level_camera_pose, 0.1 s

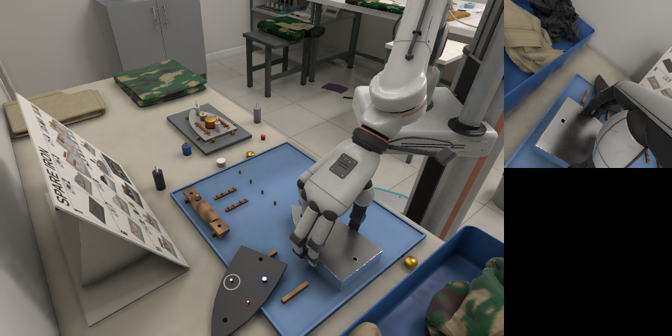R 149 507 419, 0 100 0, -81 1 -59, 101, tips 21 4 177, 34 128 178, 9 126 178, -14 57 89, -30 57 80. Base. Camera 551, -1 61 79, 100 2 0
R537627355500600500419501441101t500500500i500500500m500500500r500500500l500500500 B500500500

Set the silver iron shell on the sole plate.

R537623355500600500419500441086t501534498i499484500m500484498r500501496l500501497
